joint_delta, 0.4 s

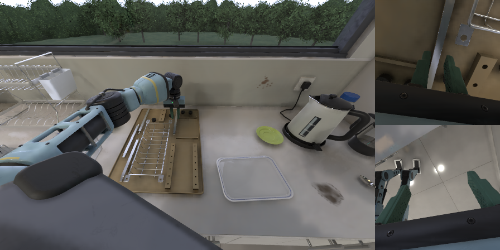R joints 125 79 -74 123 108 -111 36, 354 -381 1108, 0 0 -100, 20 -98 0, 90. L joints 102 31 -77 45 80 -90 -142, 646 351 893, -5 -2 -100, -42 91 0, 22. Torso joints 436. Base. Head 26 43. Camera 171 37 1353, 65 33 -68, 45 -90 0

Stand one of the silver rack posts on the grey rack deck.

L476495501494490527494500
